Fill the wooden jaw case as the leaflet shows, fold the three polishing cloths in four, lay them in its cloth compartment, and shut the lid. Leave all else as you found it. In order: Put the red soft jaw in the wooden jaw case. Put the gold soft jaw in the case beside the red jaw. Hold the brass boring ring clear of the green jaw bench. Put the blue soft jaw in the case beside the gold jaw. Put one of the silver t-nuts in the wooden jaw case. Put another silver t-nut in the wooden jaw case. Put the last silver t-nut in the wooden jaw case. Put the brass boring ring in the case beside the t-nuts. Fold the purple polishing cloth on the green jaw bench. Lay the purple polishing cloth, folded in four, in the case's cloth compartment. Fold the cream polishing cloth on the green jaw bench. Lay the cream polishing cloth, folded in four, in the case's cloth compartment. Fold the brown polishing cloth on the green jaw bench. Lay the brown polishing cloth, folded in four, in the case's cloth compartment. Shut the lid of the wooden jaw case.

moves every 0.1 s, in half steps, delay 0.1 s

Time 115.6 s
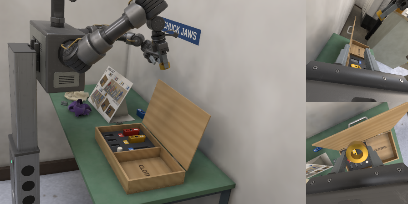C521 R528598632533594509526500403053e502521566 L523614702532525409411474461040e430588757

L474498547500490500500 B499500477
R498498495500502500500 L472498548500490500500 B499500476
L470498550500490500500 B499500475
R498498495 L470500552500490500500 B499500474
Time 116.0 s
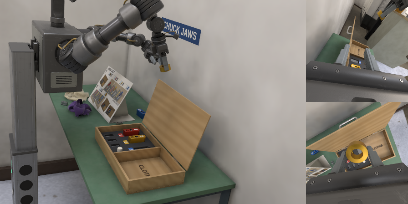C521 R528598621534594506519500402053e498521557 L524614701532525409411474462040e431588761

L471500552500490500500 B499500473
L472500553500490500500 B499500474
R499498497 L468498554500490500500 B499500474
L466498557498488499500 B499500474
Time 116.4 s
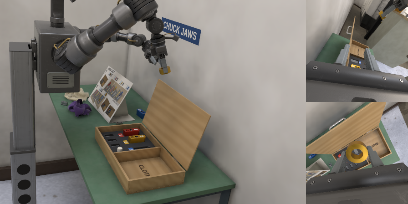C521 R528598609534594503511500401053e492522548 L524614701531526408411474463040e433589764

L467498558498488499500 B499500473
L469500557500488500500 B499500474
L468500557500490500500 B499500474
L468500555500490500500 B499500475
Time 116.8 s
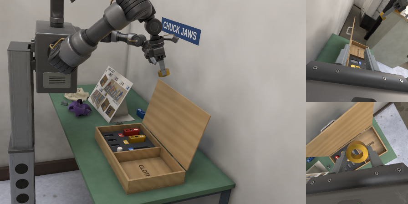C521 R526598598534594501504500400053e486522540 L524614701531525408411474463040e433590767

R499496502 L469500555500490500500 B499500475
L470498556500488500500 B498500475
L469498554500488500500 B498500476
R498498501 L469498552500490500500 B499500476
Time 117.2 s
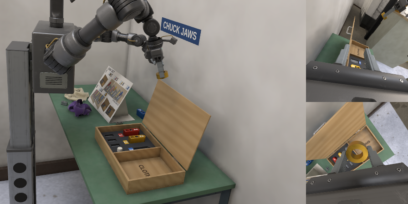C521 R524598588534594499497500400053e479521533 L524614701531525408411474463040e433590770

R497498503 L470500551500490500500 B500500477
R501500504 L471502549500490500500 B499500478
R503500507500498500500 L474502550500490500500 B499500480
R501498506 L473498548500490500500 B499500481
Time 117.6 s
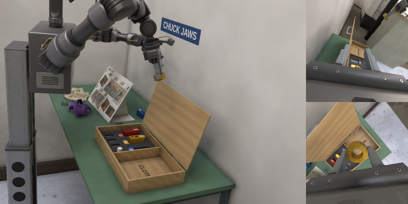C521 R521598580534594496490500400053e473521527 L524614701532525409411474462040e433591772

R499496508 L472498546500492500500 B499500482
R499496506 L473498543500492500500 B499500483
R499496506 L477500539500492500500 B500500484
R501498504500498498500 L479500538500492500500 B500500485
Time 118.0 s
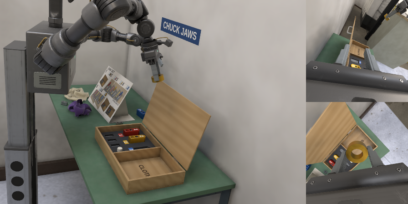C521 R518598574534594495486500401053e468521523 L523614703532525409411474461040e432590773

R503498506 L480502534500494500500 B499500487
R503498506500498500500 L481500532500494500500 B499500488
R499496508 L481498528500494500500 B500500490
R499498508500498500500 L484498529 B500500491
